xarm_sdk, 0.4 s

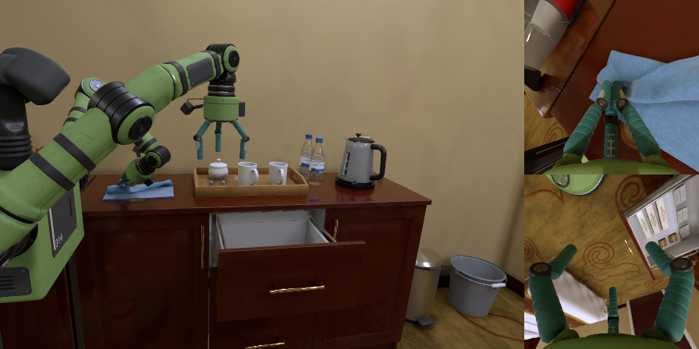R 469 59 482, 0 0 -100, 0 100 0, 102. L 152 525 273, -63 52 -57, 64 77 0, 4. Camera 384 -742 659, 23 94 -26, 97 -22 5
right.set_servo_cartesian([468.5, 59.2, 481.7, 180.0, 0.1, -179.9])
right.set_gripper_position(849)
left.set_servo_cartesian([151.8, 525.4, 273.1, -179.7, -55.2, 139.9])
left.set_gripper_position(30)

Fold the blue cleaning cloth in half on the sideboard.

right.set_servo_cartesian([468.4, 59.3, 481.7, 180.0, 0.0, -179.9])
left.set_servo_cartesian([151.8, 522.4, 269.6, -179.6, -55.1, 139.4])
left.set_gripper_position(173)
